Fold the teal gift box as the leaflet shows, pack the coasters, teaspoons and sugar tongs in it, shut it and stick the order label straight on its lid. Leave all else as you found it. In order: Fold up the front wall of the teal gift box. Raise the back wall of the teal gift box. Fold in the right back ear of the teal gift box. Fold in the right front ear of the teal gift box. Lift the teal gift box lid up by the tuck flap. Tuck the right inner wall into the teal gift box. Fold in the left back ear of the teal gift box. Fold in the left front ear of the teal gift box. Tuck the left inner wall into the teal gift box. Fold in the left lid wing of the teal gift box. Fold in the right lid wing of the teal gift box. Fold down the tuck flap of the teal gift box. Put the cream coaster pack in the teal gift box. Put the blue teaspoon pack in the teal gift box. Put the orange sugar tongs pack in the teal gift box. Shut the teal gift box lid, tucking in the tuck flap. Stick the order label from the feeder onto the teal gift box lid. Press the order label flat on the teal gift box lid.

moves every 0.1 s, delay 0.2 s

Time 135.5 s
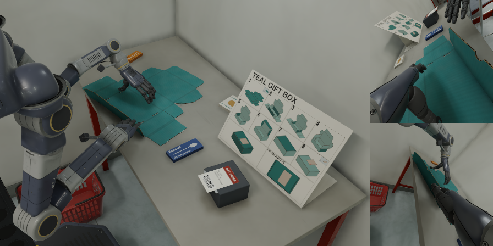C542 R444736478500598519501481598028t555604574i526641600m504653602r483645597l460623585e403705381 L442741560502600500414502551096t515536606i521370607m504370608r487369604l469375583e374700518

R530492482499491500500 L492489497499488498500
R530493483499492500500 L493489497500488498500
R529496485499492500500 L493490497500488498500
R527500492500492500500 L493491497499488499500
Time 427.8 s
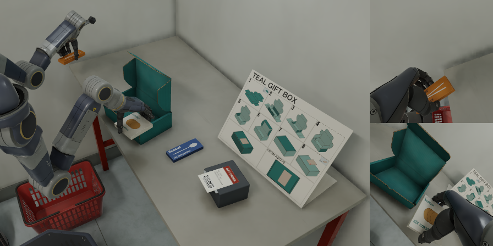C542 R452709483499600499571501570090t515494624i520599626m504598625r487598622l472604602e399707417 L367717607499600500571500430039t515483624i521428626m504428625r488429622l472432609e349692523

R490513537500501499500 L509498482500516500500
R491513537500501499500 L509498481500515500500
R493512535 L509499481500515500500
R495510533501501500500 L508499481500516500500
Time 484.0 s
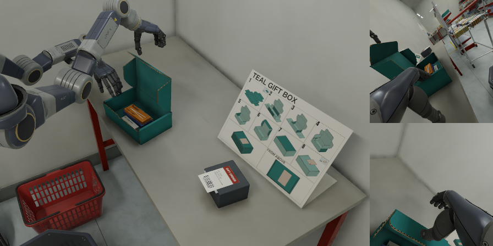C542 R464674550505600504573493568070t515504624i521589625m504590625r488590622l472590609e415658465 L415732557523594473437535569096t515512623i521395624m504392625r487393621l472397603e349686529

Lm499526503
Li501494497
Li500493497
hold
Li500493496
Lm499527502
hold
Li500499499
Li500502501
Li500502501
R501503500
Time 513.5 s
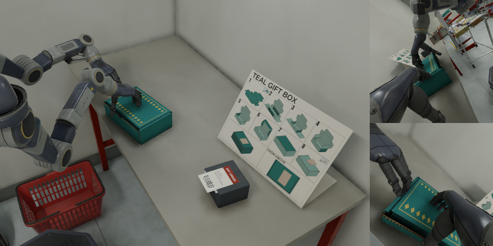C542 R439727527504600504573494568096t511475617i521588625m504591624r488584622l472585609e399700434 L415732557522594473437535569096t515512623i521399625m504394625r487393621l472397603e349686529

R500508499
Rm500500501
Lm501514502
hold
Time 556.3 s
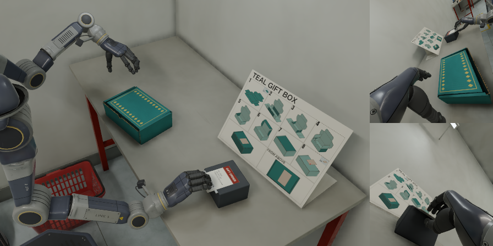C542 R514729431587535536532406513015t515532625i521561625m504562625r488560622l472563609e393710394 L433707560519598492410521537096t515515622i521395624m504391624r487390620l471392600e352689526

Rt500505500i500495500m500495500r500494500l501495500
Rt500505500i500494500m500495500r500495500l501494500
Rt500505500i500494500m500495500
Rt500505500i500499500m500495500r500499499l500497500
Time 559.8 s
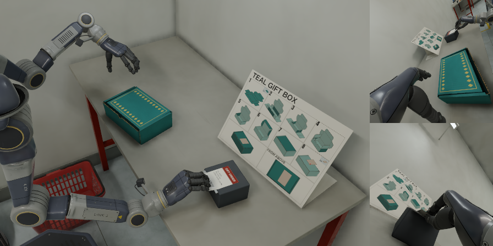C542 R514726431587535536532406513000t515540624i521550625m505552625r488550621l473550609e391710393 L433707561519598492409521537096t515515622i521395624m504391624r487390620l471392600e351689526

R497494499
R497495500
R497495500
R497494499
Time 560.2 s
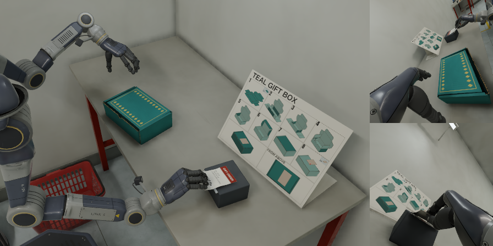C542 R512724431587535536532406513000t515540624i521550625m505553625r488549621l473550609e389710392 L433707560519598492410521537096t515515622i521395624m504391624r487390620l471392600e351689526

R497494499
R497494499
R497494499
R497494499
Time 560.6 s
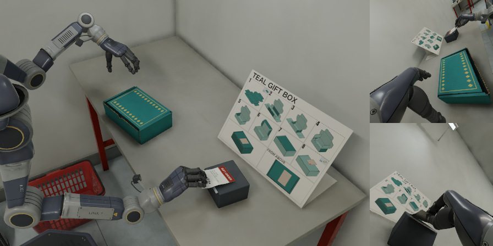C542 R511722431587535536532406513000t515540624i521550625m505553625r488549621l473550609e387709391 L433707560519598492410521537096t515515622i521395624m504391624r487390620l471392600e351689526

R497494500
R497495500
R497494499
R497494499
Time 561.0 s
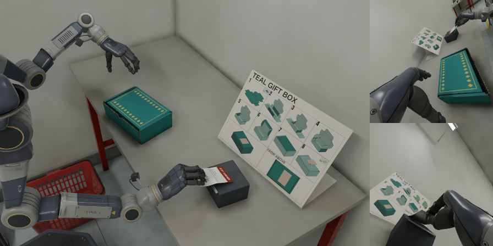C542 R510719431587535536532406513000t515540624i521550625m505553625r488549621l473550609e386709391 L433707560519598492410521537096t515515622i521395624m504391624r487390620l471392600e351689526

R497495499
R497494499
R497494499
R497495499
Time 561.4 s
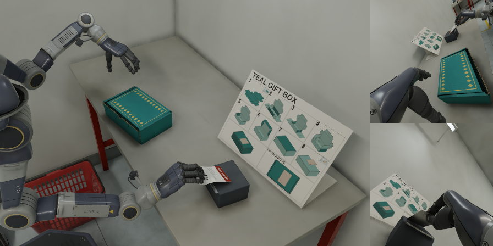C542 R509717431587535536532406513000t515540624i521550625m505553625r488549621l473550609e384709390 L433707560519598492410521537096t515515622i521395624m504391624r487390620l471392600e351689526

R497495499
hold
hold
hold
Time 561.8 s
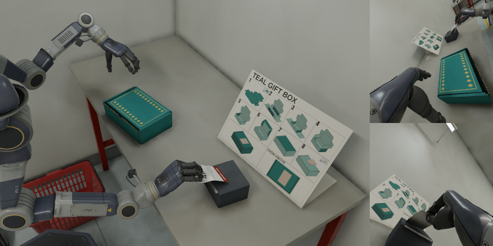C542 R508715431587535536532406513000t515540624i521550625m505553625r488549621l473550609e383709390 L433707560519598492410521537096t515515622i521395624m504391624r487390620l471392600e351689526

Rt503512495m499498499r500503500l500502500
hold
Rl500502500
Ri500497499r501503500l500502500
Rl500502500
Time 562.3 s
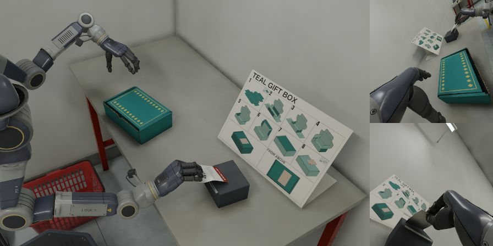C542 R508715431587535536532406513000t515540624i521550625m504553625r488551621l473552609e383709390 L433707560519598492410521537096t515515622i521395624m504391624r487390620l471392600e351689526

Rt502512496i500498499r501503500l500502500
Rr500503500l500503500
hold
hold
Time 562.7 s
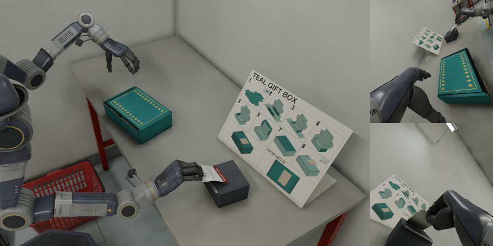C542 R508715431587535536532406513000t516540624i521550626m503553625r489554620l473554609e383709390 L433707560519598492410521537096t515515622i521395624m504391624r487390620l471392600e351689526

R499499500
hold
R498498500
R497497500
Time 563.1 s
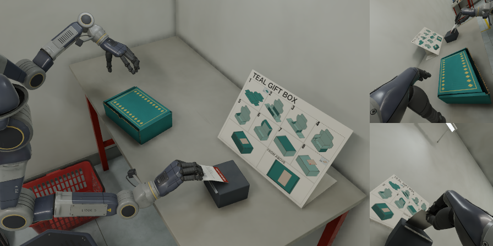C542 R508715431587535536532406513000t515541624i521550626m503553625r489556620l473556609e383709390 L433707560519598492410521537096t515515622i521395624m504391624r487390620l471392600e351689526

R496496501500499499500
R496495503
R495494504501499499500
R493493506501499499500
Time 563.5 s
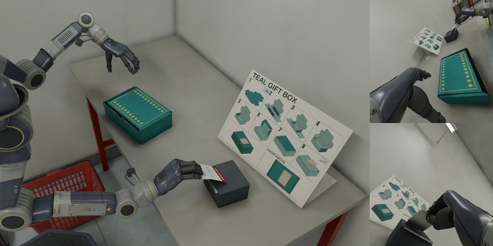C542 R507714432587534536531406514000t515541624i521550626m503553625r489556620l473556609e382708389 L433707560519598492410521537096t515515622i521395624m504391624r487390620l471392600e351689526

R491491507501499499500
R489491509500499499500
R488492512500498498500
R487493515501497498500
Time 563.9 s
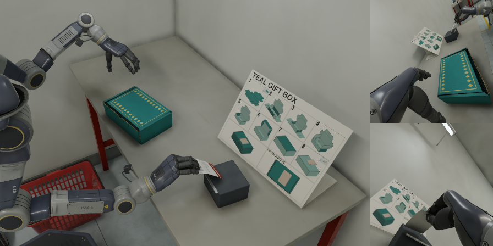C542 R504711435587533538530406513000t515541624i521550626m503553625r489556620l473556609e380708388 L433707560519598492410521537096t515515622i521395624m504391624r487390620l471392600e351689526

R485493518501497499500
R484494521501497499500
R484495523501497499500
R484496525501497499500
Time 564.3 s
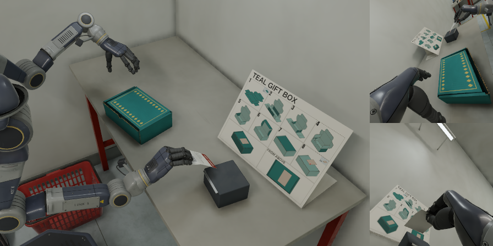C542 R498708442586531541528405513000t515541624i521550626m503553625r489556620l473556609e378707386 L433707560519598492410521537096t515515622i521395624m504391624r487390620l471392600e351689526

R483498525500497499500
R482499526500496499500
R482499527501496499500
R483500527501496499500
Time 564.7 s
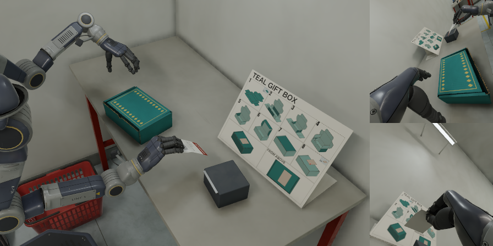C542 R490706455584529546525404514000t515541624i521550626m503553625r489556620l473556609e377707386 L433707561519598492410521537096t515515622i521395624m504391624r487390620l471392600e351689526

R483499527501496499500
R484498527501497499500
R484499526500497498500
R483499526500496498500
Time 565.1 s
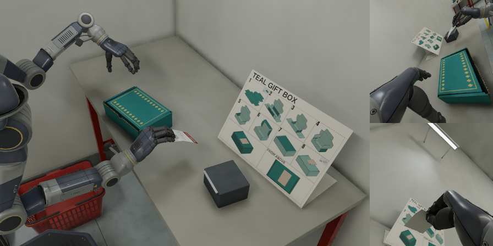C542 R482706468582527551523404514000t515541624i521550626m503553625r489556620l473556609e379707386 L433707561519598492410521537096t515515622i521395624m504391624r487390620l471392600e351689526

R482499526501496499500
R482499525501497500500
R483500525501497499500
R483501525501496499500
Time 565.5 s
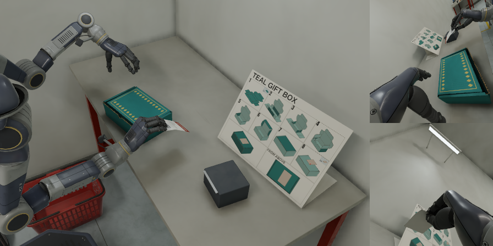C542 R476706478580526555521403514000t515541624i521550626m503553625r489556620l473556609e382708387 L433707561519598492410521537096t515515622i521395624m504391624r487390620l471392600e351689526

R483501524500496499500
R482501523500497499500
R482501521501497499500
R483502520501497500500
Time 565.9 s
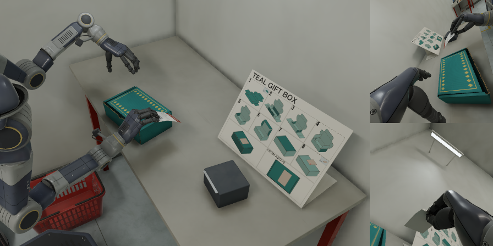C542 R468706490577524559519403515000t515541624i521550626m503553625r489556620l473556609e388709388 L433707561519598492410521537096t515515622i521395624m504391624r487390620l471392600e351689526

R484501521500497500500
R483501522500497499500
R483502520
R484502518501498500500
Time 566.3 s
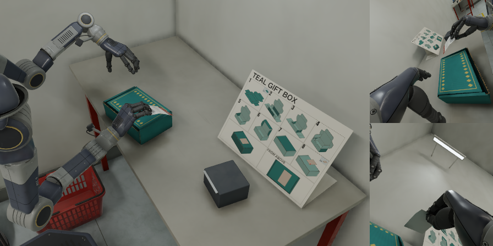C542 R460707501575523562517403515000t516541624i521550626m503553625r489556620l473556609e397710390 L432707561519598492410521537096t515515622i521395624m504391624r487390620l471392600e351689526

R485502517501498499500
R485502517500498499500
R487502516500498500500
R488502514
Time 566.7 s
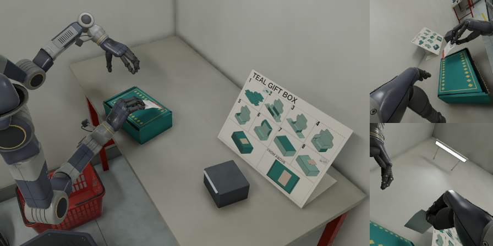C542 R454708508574521564516402514000t516541624i521550626m503553625r489556620l473556609e406710395 L433707561519598492410521537096t515515622i521395624m504391624r487390620l471392600e351689526

R490503512500499500500
R491503510
R492502508500499500500
R492502507e510497511
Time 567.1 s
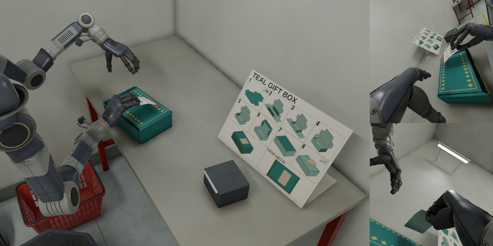C542 R449710514572522566516402515000t516541624i521550626m503553625r489556620l473556609e412709401 L432707561519598492410521537096t515515622i521395624m504391624r487390620l471392600e351689526

R494502505
R495501504
R496500502
R498500501
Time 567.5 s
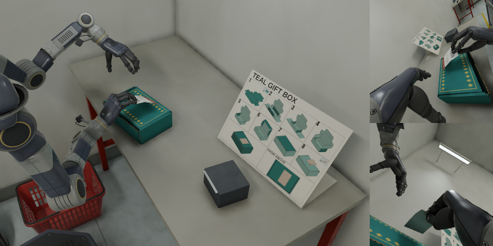C542 R446711518572522566516402515000t516541624i521550626m503553625r489556620l473556609e415708404 L433707561519598492410521537096t515515622i521395624m504391624r487390620l471392600e351689526

R498500500501499500500
hold
R500499499500500500500
hold
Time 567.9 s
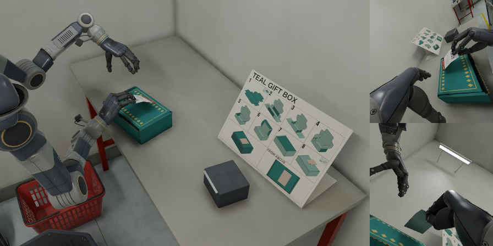C542 R445711519571521567516402514000t516541624i521550626m503553625r489556620l473556609e415708405 L432707561519598492410521537096t515515622i521395624m504391624r487390620l471392600e351689526

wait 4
R500499498
hold
hold
hold
L501499498t500495502i500506501m500505501r500506501l501506504
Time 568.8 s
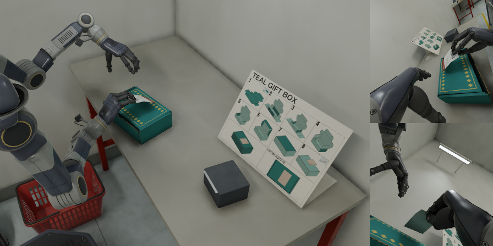C542 R445711519571522567516402515000t516541624i521550626m503553625r489556620l473556609e415708405 L432707561519598492410521537096t515515622i521395624m504391624r487390620l471392600e351689526

R501500499 L502500497i500506501
L503500496t500495502
R501500499501500500500 L506501494501499501500t500497501m500505501r500506500
R500500500501500501500 L510502491501498502500t500497501m500506501r500506500
R500501500501501501500 L512503488502498502500t500495501i500494498r500506500l500502501
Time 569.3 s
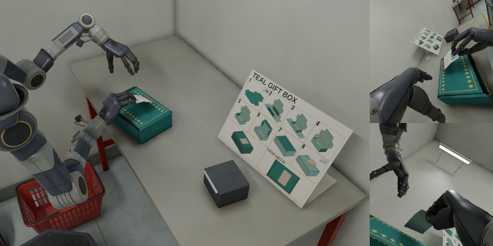C542 R445711519571521567516402514000t516541624i521550626m503553625r489556620l473556609e415708405 L434707560519598493409520536094t515510624i521405627m504397625r487397621l472398604e352689525

R502502500502501501500 L515504487502498503500t500494501i500491498m500504500r500506500
R502502501 L517506486502498503500m500504500r500506500l499500500
R502502501502501502500 L518506485502498503500t500497499m500504499r500506500l500499499
R501503500 L518505484502498503500t500497500m500504500r500506500l500498499
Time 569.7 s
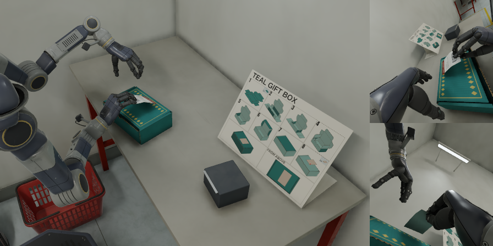C542 R446712520572521567518402512000t516541624i521550626m503553625r489556620l473556609e416707407 L442710554514599496407515534088t515503625i521397625m504404626r488407621l472400604e355689523

R501503501502500502500 L518505485502498503500t500497500m500505500r500506500l500495497
R502502500 L517505486502498503500t500495500m500505500r500506500l500495497
R501502500501501501500 L516504486502498502500t500496500m500505500r500505500
R500502500501501501500 L514503487501498502500m500505500r500505500
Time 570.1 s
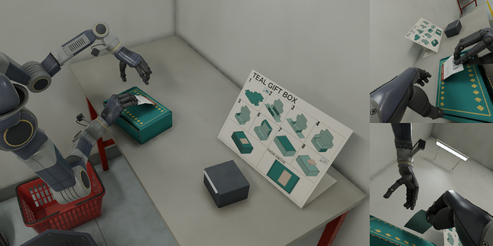C542 R447714520572521567520403509000t516541624i521551626m503553625r489556620l473556609e416707410 L449712548509600499405509531081t515499625i521396625m504409625r488414621l472395601e359689522

R500501500501500501500 L510502490501498501500t500497500m500505500r500505500l500499499
R500500500501500501500 L507501493501499501500t500497500m500505500r500505500
L504500495t500497500m500505500r500505500
R499500499 Lt500497500m500505500r500505500
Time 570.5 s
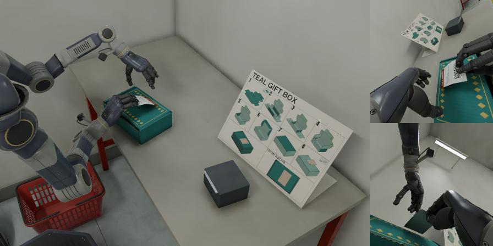C542 R447715521572521566522403508000t516541624i521551626m503553625r489556620l473556609e417707411 L453714545507600500405507529075t515496625i521396625m504415625r488419621l472394600e362689521

R500500499 L500500499t500497500m500505500r500505500
Lt500497500m500505500r500505500
Lt500497500m500505500r500505500
Lt500497500m500505500r500505500
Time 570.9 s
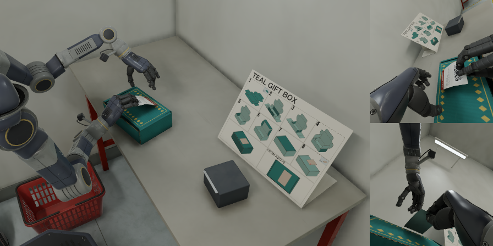C542 R447715521572521566522403508000t516541624i521551626m503553625r489556620l473556609e417706411 L454714545507600500405507529069t515492625i521396625m504421625r488425621l472393600e362688521

Lt500497500m500505500r500504500
Lt500497500m500505500r500504500
Lt500497500m500505500r500504500
Lt500497500m500505500r500504500
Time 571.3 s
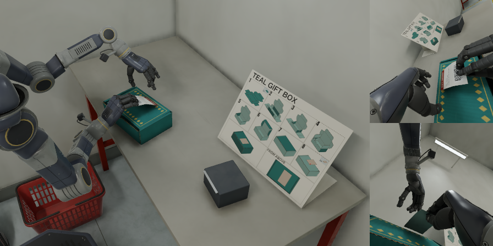C542 R447715521572521566522403508000t516541624i521551626m503553625r489556620l473556609e417706411 L454714545507600500405507529062t515489625i521396625m504427625r488431621l472393600e362688520

Lt500497500m500505500r500504500
Lt500497500m500505500r500504500
Lt500497500m500505500r500504500
Lt500497500m500505500r500504500
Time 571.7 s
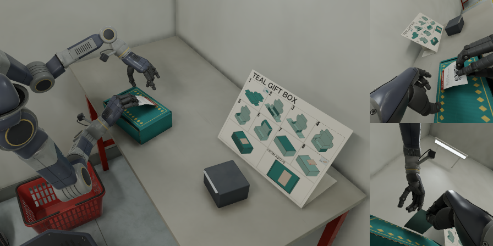C542 R447715521572521566522403508000t516541624i521551626m503553625r489556620l473556609e417706411 L454714545507600500405507529056t515486625i521396625m504433625r488436621l472393600e362688520

Lt500497500m500505500r500504500
Lt500497500m500505500r500504500
Lt500497500m500505500r500503500
Lt500497500m500504500r500502500
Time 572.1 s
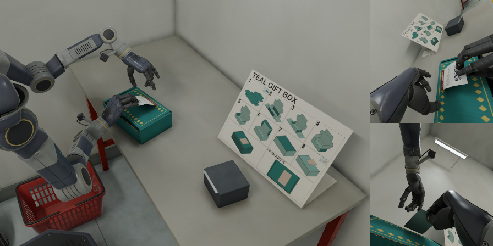C542 R447715521572521566522403508000t516541624i521551626m503553625r489556620l473556609e417706411 L454714545507600500405507529049t515482625i521396625m504440626r488441621l472393600e362688520

Lt500497500
Lt500496500
hold
Lt499496500
Lt499496500
Lt500496500
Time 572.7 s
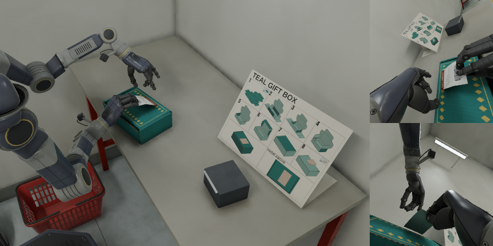C542 R447715521572521566522403508000t516541624i521551626m503553625r489556620l473556609e417706411 L454714545507600500405507529042t515477625i521396625m504444625r488443621l472393600e362688520

Lt500496500
Lt500496500
Lt500496500
Lt500496500
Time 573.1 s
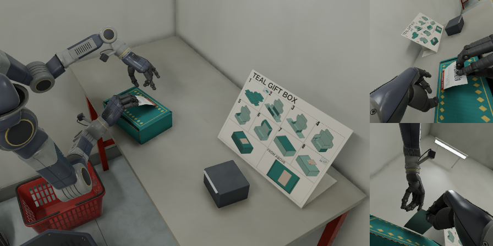C542 R447715521572521566522403508000t516541624i521551626m503553625r489556620l473556609e417706411 L454714545507600500405507529037t515472625i521396625m504444625r488443621l472393600e362688520

Lt500497500
Lt500496500
Lt500496500
Lt500496500
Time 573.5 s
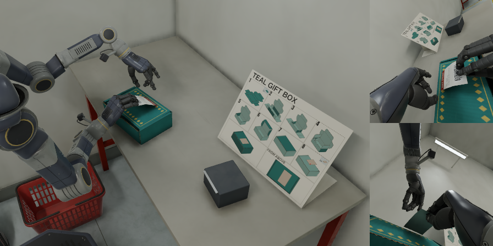C542 R447715521572521566522403508000t516541624i521551626m503553625r489556620l473556609e417706411 L454714545507600500405507529032t515467625i521396625m504444625r488443621l472393600e362688520

Lt500500499i500504501r500489501
Lt500494498i500507502m500502499r500485500
Lt500498500i500505501m500500499r500498500l500502502
Lt500499501i500504500m500499500r500506500l500503503
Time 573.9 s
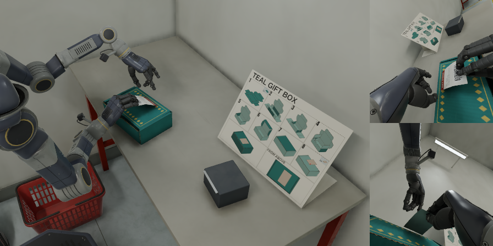C542 R447715521572521566522403508000t516541624i521551626m503553625r489556620l473556609e417706411 L454714545507600500405507529025t515462624i521401626m504444625r488432622l472393600e362688520

Lt500501501m500499501r500505500
Li500502499r500506500l500503502
Li500503500r500505500
Li500504500l500502501
